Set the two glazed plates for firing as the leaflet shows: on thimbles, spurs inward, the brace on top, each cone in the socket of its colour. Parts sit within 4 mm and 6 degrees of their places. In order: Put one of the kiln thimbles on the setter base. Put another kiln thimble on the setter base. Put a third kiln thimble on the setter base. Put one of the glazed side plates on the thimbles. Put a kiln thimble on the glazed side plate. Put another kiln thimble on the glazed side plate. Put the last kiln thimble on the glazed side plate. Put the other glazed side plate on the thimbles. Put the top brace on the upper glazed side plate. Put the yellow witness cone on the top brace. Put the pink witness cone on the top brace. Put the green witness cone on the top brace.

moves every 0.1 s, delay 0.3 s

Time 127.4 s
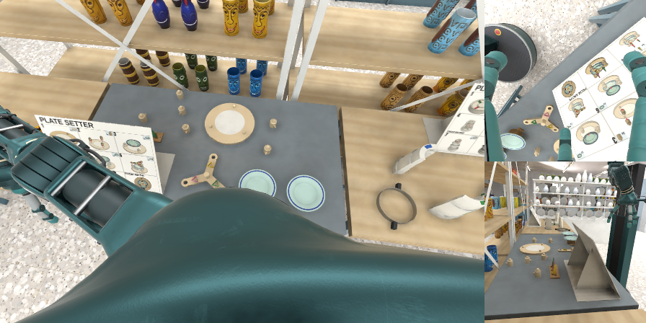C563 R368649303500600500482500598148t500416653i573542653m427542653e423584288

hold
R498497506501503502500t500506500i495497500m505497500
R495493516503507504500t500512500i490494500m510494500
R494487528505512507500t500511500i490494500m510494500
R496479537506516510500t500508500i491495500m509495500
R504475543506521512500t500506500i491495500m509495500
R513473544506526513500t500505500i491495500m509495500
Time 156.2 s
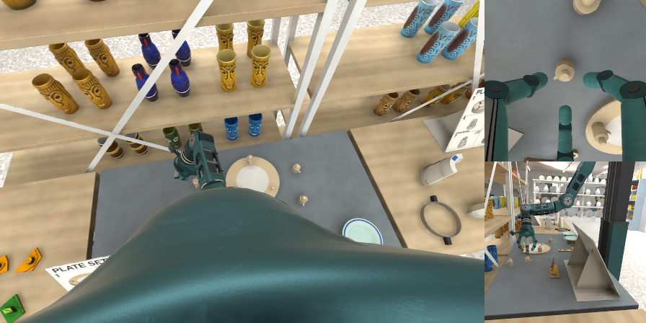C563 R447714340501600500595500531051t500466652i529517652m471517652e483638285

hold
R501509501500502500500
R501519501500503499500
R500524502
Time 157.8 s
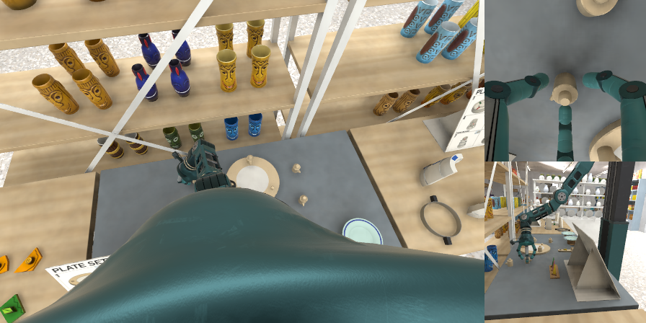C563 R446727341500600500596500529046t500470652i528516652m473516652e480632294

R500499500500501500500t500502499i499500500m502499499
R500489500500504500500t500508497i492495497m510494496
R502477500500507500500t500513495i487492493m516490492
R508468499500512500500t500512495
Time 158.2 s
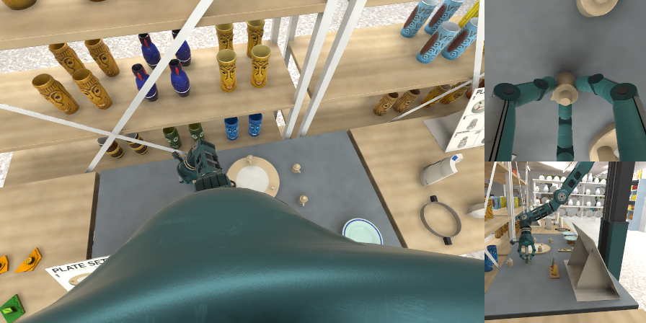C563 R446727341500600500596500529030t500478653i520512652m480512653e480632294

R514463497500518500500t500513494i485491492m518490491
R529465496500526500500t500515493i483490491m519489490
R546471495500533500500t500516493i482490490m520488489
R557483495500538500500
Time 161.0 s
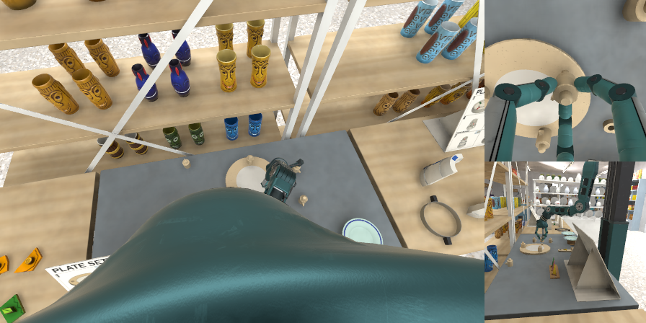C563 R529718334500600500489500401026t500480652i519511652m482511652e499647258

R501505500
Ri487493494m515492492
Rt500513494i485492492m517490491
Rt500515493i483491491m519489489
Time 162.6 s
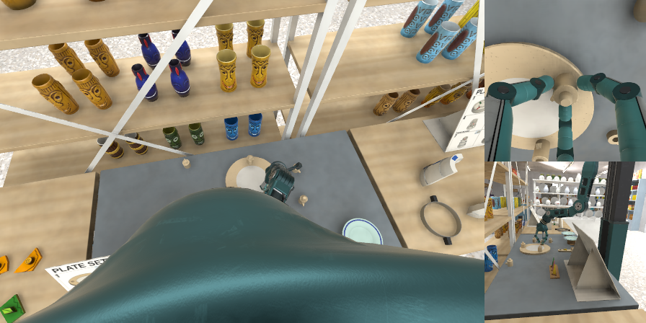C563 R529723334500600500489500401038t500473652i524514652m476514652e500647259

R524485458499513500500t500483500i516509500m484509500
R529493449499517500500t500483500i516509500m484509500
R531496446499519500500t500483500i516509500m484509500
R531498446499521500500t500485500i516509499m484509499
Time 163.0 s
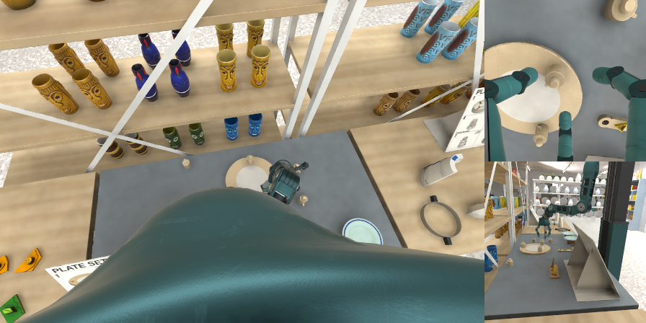C563 R533712328500600501482501402081t500451652i543525653m458524653e497647252

R531500447499522500500t500482500i515509500m485509500
R532501448499523500500t500489501m489506500
R533500449499523499500t500493500
R530500453499522499500t500496500
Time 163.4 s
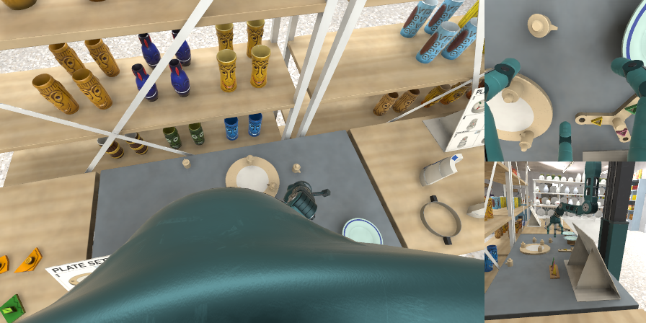C563 R546709306500600501457501410127t500429653i563536653m438536653e491647244

R525501457499519499500t500499500
R519501464499515500500
R513501472498512500500t500501500
R508501483498508499500
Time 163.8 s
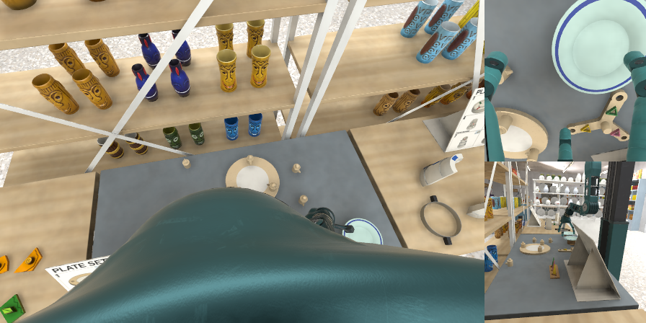C563 R559709285500600501430501429148t500416653i573542653m427542653e487647244

R503501493499503499500
hold
R500500500
hold
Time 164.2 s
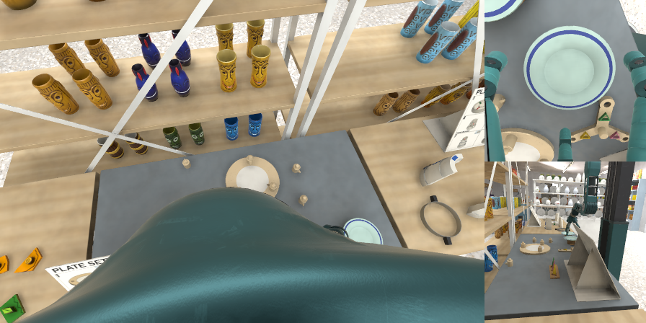C563 R565709273500600500418500443148t500416653i573542653m427542653e487647246

Rt500498498i502501498m498501498
Rt500490494i508505495m492505495
Rt500481488i516509489m484509489
Rt500479486i518511487m481511487
Rt500485488i514508489m486508489
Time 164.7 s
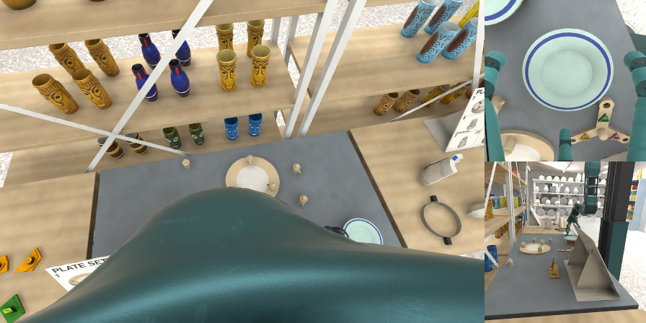C563 R565709272500600500418500443148t500414652i574543652m426543652e486647246

hold
Rt500499498
hold
Rt500505504i499499501m501499501
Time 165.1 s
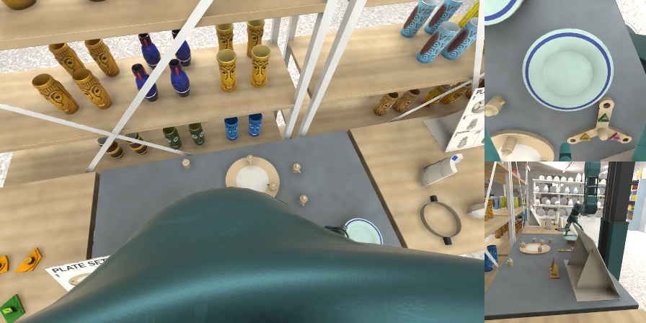C563 R565709272500600500418500443148t500392636i592553639m407554639e486647246

R499506499t500508507i493496504m507496504
R496514497t500508506i494497504m506497504
R496521497t500504502i494497504m506497504
R497524498t500502501i498499501m502499501
R499522499t500502502i496498503m504497503
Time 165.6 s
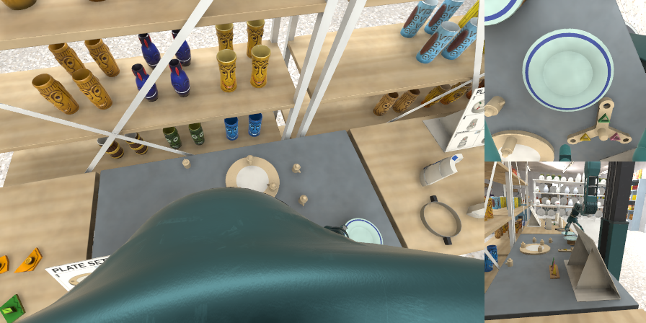C563 R565710272500600500418500443148t500396639i592553639m408553639e486647246

R499517500i496498503
R499510500t500503503
Rt500505502i492496504m507496504
Rt500500499i500500501m499500500
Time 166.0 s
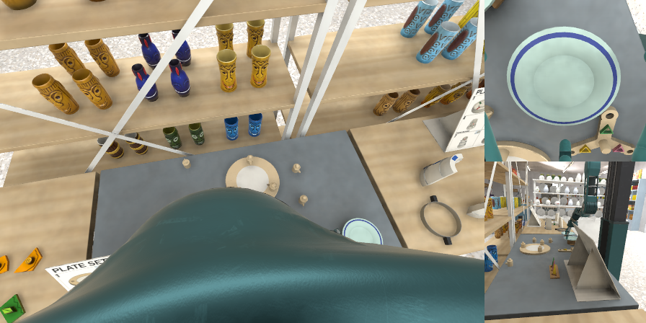C563 R563719271500600500418500443148t500401642i586550643m414550643e487647246

Rt500502501i497498502m502499502
Rt500497499i502501499m498501499
Rt500504503i496498503m504498503
Rt500509506i492495506m508495506
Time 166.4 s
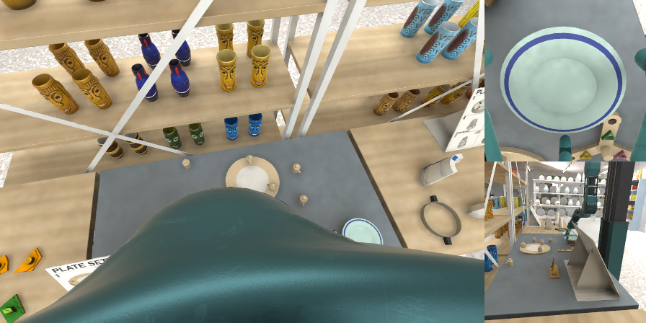C563 R563722271500600500418500443148t500404644i582547646m418547646e487647246

Rt500512507i490494506m510494506
Rt500510505i489494504m510494504
Rt500508502i496498501m504498502
Rt500502500i496498500m503498501
Rt500499500i492496503m509495503
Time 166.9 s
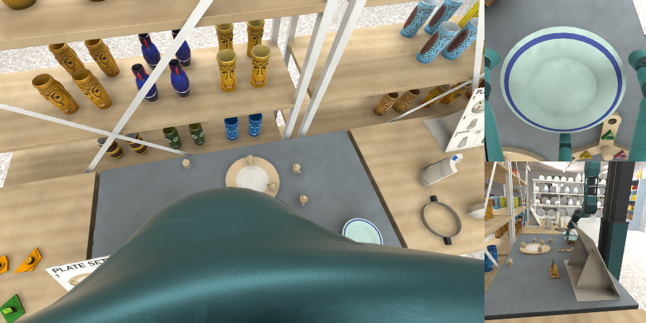C563 R563722271500600500418500443148t500412650i575543651m424544651e487647246

Rt500507502i479488505m522487505
Rt500519504i468482504m532481504
Rt500521504i468481503m532482503
R501492502500498500500
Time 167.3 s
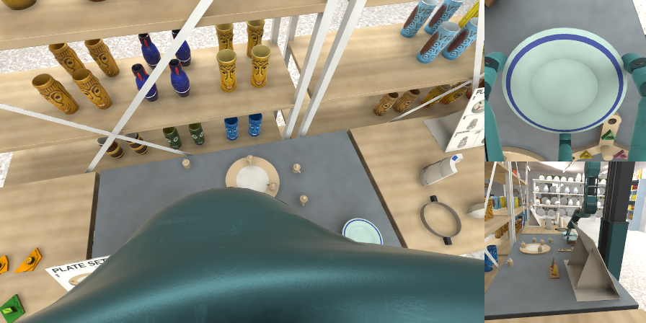C563 R563722271500600500418500443146t500416652i569540653m430540653e487647246

R501481504500495500500i469481503m530482503
R497474513500488500500t500518504i471482503m528483503
R490472526500481500500t500516504i473483504m526484504
R481478541500473500500t500515504i475484504m523485504
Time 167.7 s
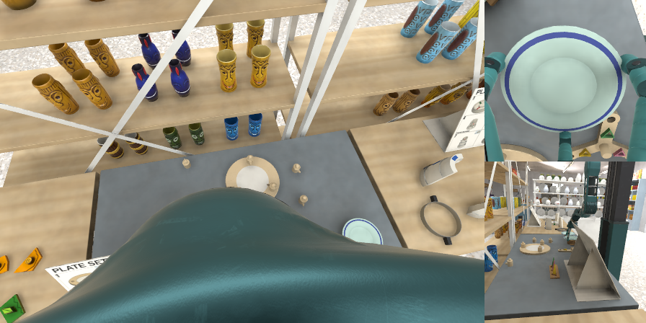C563 R563720272500600500419500441142t500417652i567539653m433539653e486647246

R472488551500466501500t500514504i477484504m522486504
R465495552500461501500t500515504i478484504m521487504
R461498549501459501500i478484504m520487504
R458500544501459501500i478484504m521486504
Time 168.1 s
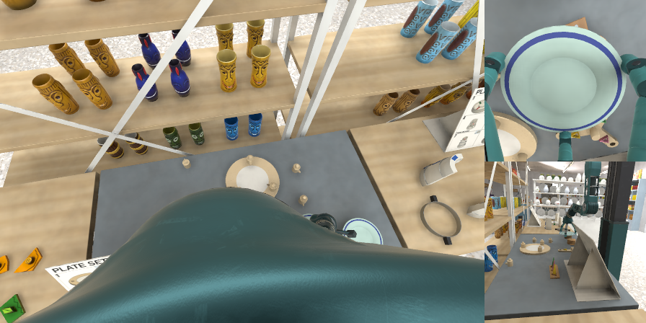C563 R558710285501600499442500419142t500417652i567539653m433539653e486647245

R456501540501459501500i478483504m521486504
R456500540501459501500i478483504m521486504
R458500544501459501500t501516504i478483504m521485504
R461500548501459501500t501516504i478482504m521485504
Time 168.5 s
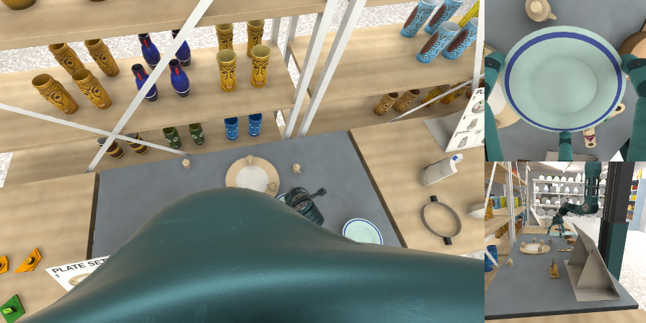C563 R540709304501600499497499400142t500417652i567539653m433539653e490647244

R462501550501460502500t501516504i478482504m521485504
R463502548500465502500t501516504i479482504m520485504
R465503544500471501500t501516504i479481504m520485504
R472506535501479501500t501516504i479481504m520485504
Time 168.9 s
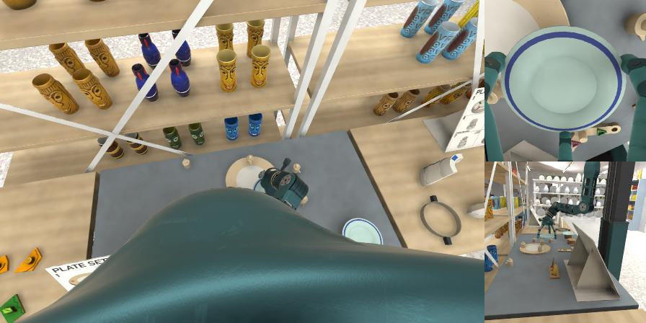C563 R523710323501600500555499416142t500417652i567539653m433539653e497647251

R479508525501485501500t501516504i479481504m520485504
R488507514501492501500t501516504i479481504m520485504
R495503506t501516504i479480504m520484504
Rt501516504i480480504m520484504
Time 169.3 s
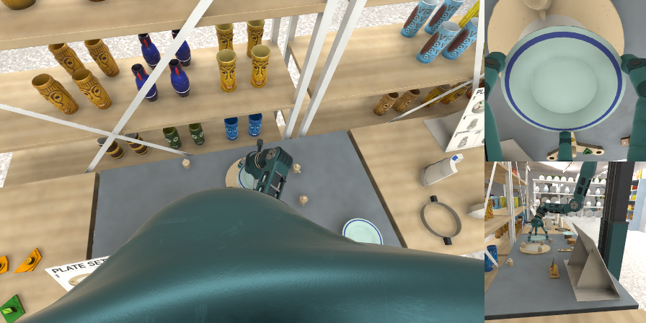C563 R510712340501600499582499443142t500417652i567539653m433539653e502645267

Rt501516504i480480504m519484504
Rt501517504i480480504m519485504
R502504500t501517504i480480504m519485504
R503511500t501517504i480479504m519485504
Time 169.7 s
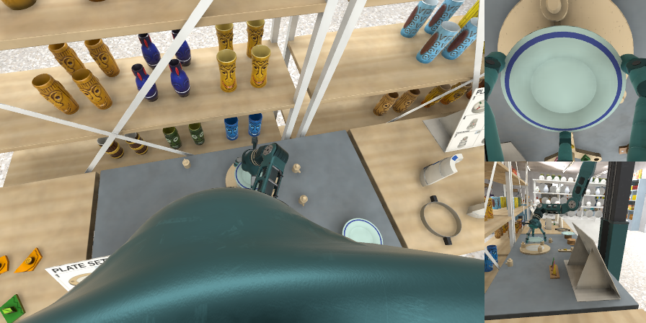C563 R507713342500600500585500447142t500417652i567539653m433539653e502644271

R503516500500499501500t501517504i480479504m518485504
R501518500t501517504i480479504m518485504
R501518501500500500500t501518504i480479504m518485504
R500516500t501518504i480479504m518485504
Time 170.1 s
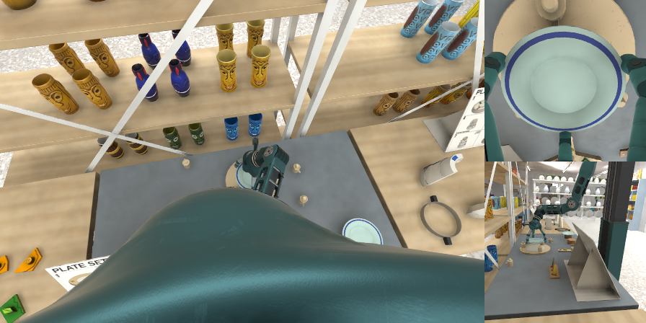C563 R508716342500600500585500447142t500417652i567539653m433539653e503644272

R499512500t501518504i480479503m518485503
R499508499t501518504i480479503m517485503
R500504499t501518504i481479503m517485503
Rt501515504i482479504m516486504
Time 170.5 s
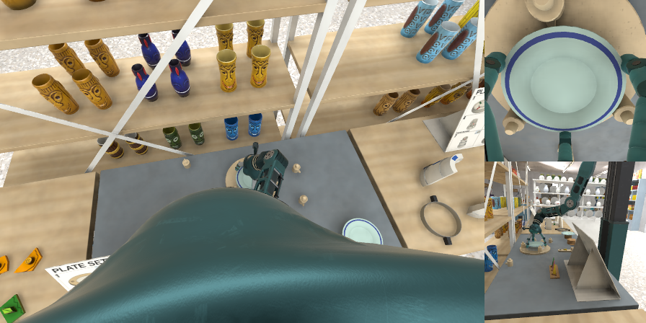C563 R509724342499600500585500447142t500417652i567539653m433539653e504643275

R500500500t501514504i483480504m514487504
Rt501513503i484480503m513487503
Rt501517504i483480504m514487504
R500500501t501518504i482479504m515486504
R499500502t501517504i483479504m514486504
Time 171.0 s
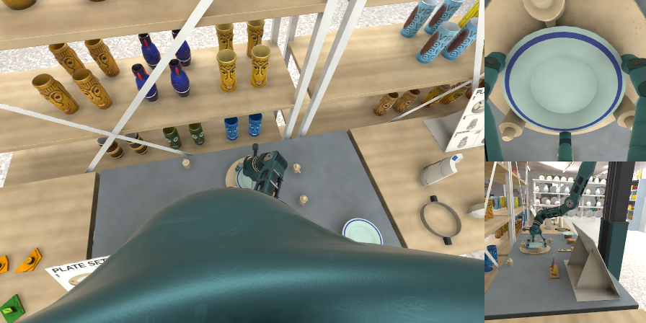C563 R508726342499600500585501447143t500417652i567539653m432539653e504642275

Rt501516504i483479504m514486504
Rt501516504i483479504m513487504
Rt501517504i483479504m513486504
Rt501518504i483478504m514486503
R500501500t501515504i481484504m513488503
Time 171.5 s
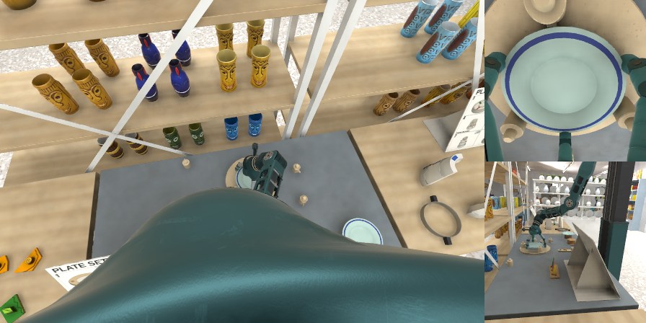C563 R508726343499600500585501447143t500417652i567539653m432539653e504642276

Rt501507502i493492502m506494502
R499499500t500499500i501500500m499500500
Rt500499500
Rt500499500i501500500m498501500
Rt500498501i501501501
Rt500497499i503502500m497502499
R500493500t500493496i509505496m492505496
R500484499m491505495
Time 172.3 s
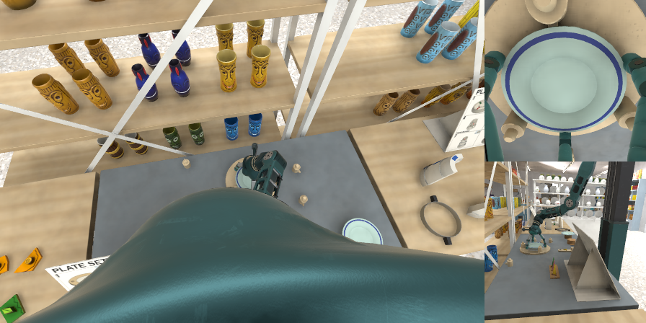C563 R508726343499600500585501447148t500415652i570540653m430541653e504642276

R500477499i506504496
R500473500
R500480500
hold
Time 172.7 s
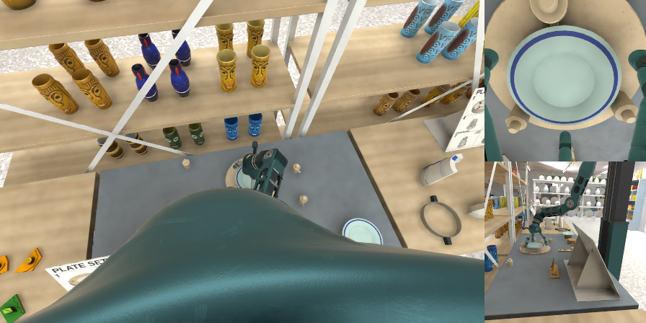C563 R508721343499600500585501447148t500408648i578545650m422545649e503643274

R500499500
hold
Rt500505502
R507499498500495500500t500510505i495497504m505497504
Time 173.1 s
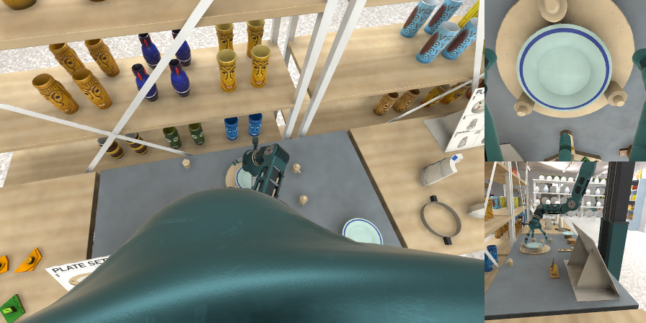C563 R508715343499600500585501447148t500407648i579546648m420546648e503644272

R516499495500488500500t500514504i490494504m510494504
R525499491500481500500t500509503i489494504m510494504
R529500487500474499500i491495502m509495502
R533499485500468499500t500501500i491495501m509495501
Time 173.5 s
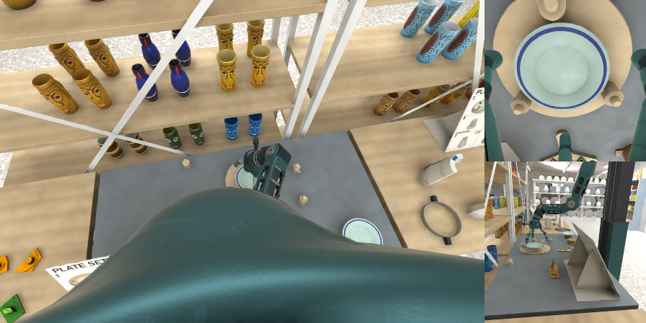C563 R510714342500600500588501452148t500414651i577545650m423545650e503643272

R534499483500463499500t500503499i490494500m511494500
R534499482503461495500t500507500i490494500m510494500
R532500481506462491500t500509500i491495500m510494500
R530500482508463487500t500509500i490494500m510494500
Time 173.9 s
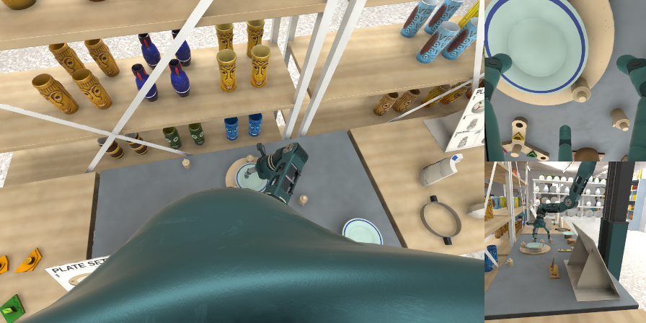C563 R523714337500600501600500490135t500422653i564537653m435537653e509641277

R527500483510464485500t500508500i490494500m510494500
R525499485508463485500t500508500i490494500m510494500
R525500486503463485500t500508500i490494500m510494500
R525500488498462488500t500509500i490494500m510494500
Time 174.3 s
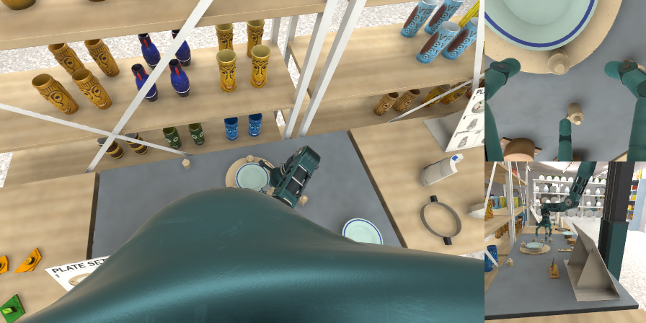C563 R536714330510598514589485544108t500433653i552530653m448530652e512641275

R525500488493461491500t500509500i490494500m510494500
R526500489488462495500t500509500i489494500m510494500
R527500489484463499500t500509500i495497500m504497500
R529500489482464502500t500511500i495497500m505497500
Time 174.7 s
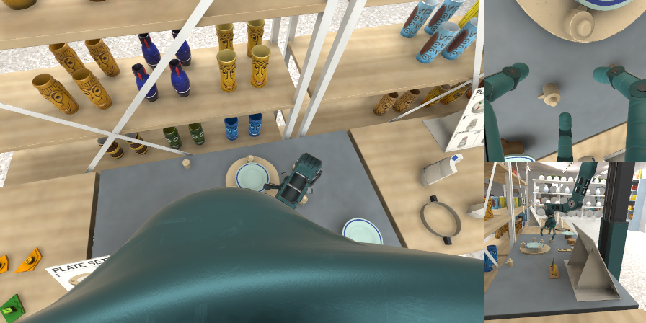C563 R547714324516595525549470582082t500443653i540523653m461523652e510643270

R531500488482464504500t500512500
R534500487487463504500i499499500m501499500
R535499487493461502500t500506498i490494497m510494497
R518500497497463500500t500503500i499500500m501499500
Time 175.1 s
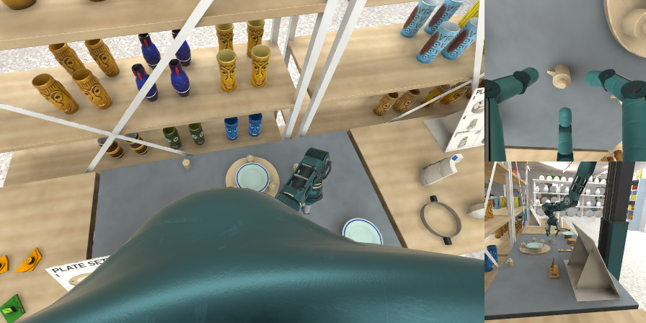C563 R558714318505599509498491600061t500456653i531518653m468518653e516639278

R493500512499466498500t500506499i494497498m506497499
R479500520500472498500t500502501i504502501m496502501
R477500517500479499500
R485500511500488499500
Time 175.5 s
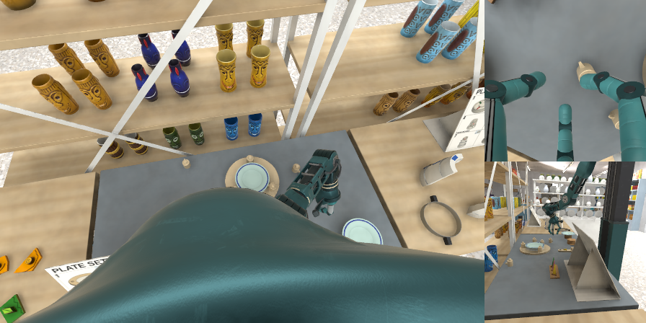C563 R568714315499600500448499585048t500464652i526515652m473515652e521636281

R495501504500495500500
hold
R501500500501500500500
hold
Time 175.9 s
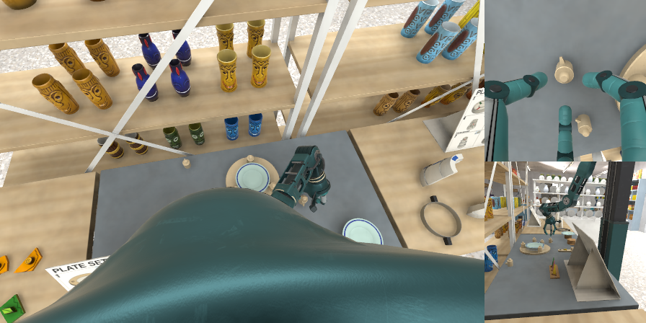C563 R561714321501600499427501568051t500466653i529517652m471517652e515639279

hold
hold
hold
R501509498
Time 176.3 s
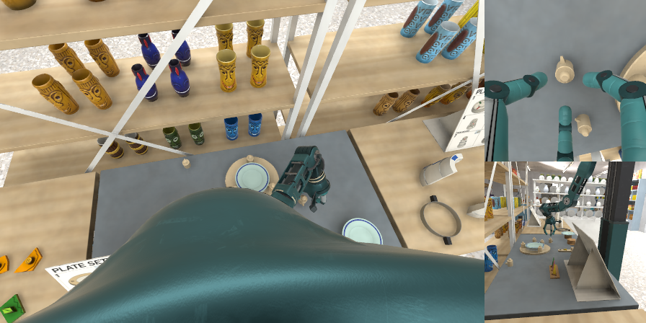C563 R560714321500600500427500568052t500466653i529517652m470517652e514639279

R502518497
R501523498
R501523499
R500520500
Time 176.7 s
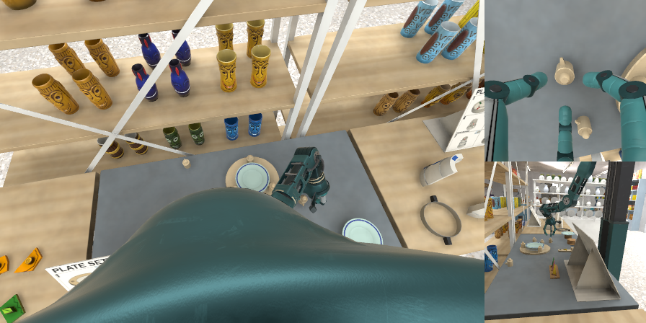C563 R561717321500600500427500568052t500466653i529517652m470517652e514639279

R500516500
hold
R500503500
R500500500
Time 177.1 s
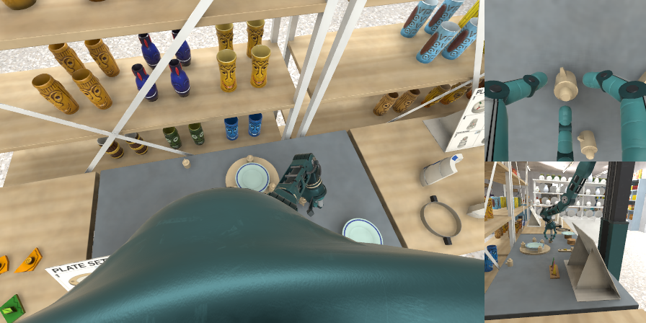C563 R561726320500600500427500568052t500466653i529517652m470517652e517637283

hold
hold
Rt500504500i498499500m502499500
Rt500509500i493496500m507496500
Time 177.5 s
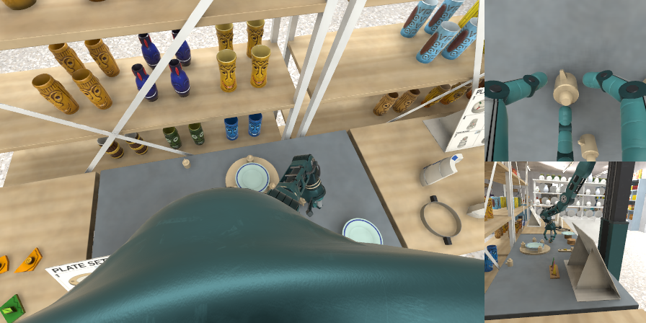C563 R561727321500600500427500568052t500466653i529517652m470517652e518636285

Rt500513499i490494500m510494500
Rt500506500i490494500m510494500
Rt500505500i495497500m504498500
Rt500501500i499499500m502499500
Rt500506497i492496496m507496496
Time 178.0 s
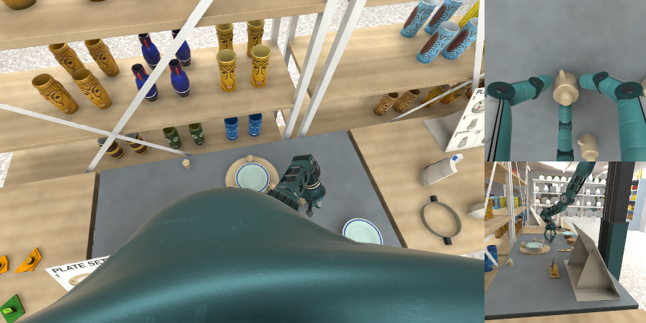C563 R561727320500600500427500568037t500475653i524514653m476514652e518636284

Rt500512494i485491491m515491492
R500499500t500515493i480488489m520489489
R500490500500497500500
R498479500500492500500
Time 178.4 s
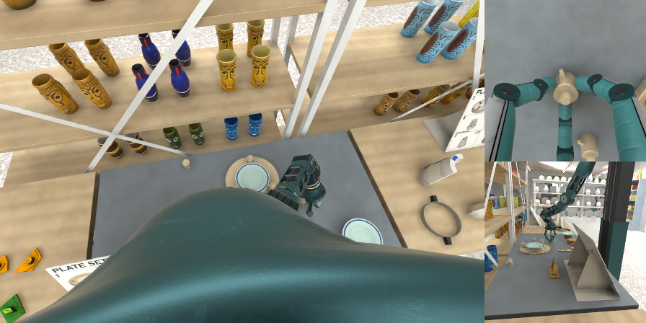C563 R561727320500600500427500568028t500479652i519511653m480511652e518636284

R495469500500484500500
R491462500500477500500
R482458502500470500500
R471460504500465500500
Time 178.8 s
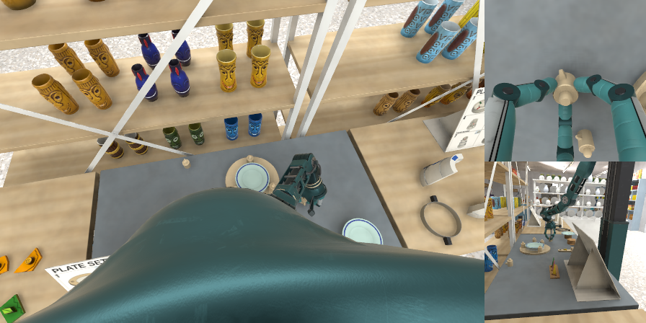C563 R561723320500600500423500564025t500480651i518510652m481511651e515638280

R462472504499462501500
R456485505499461501500
R455495506500461500500
R456499506501461500500
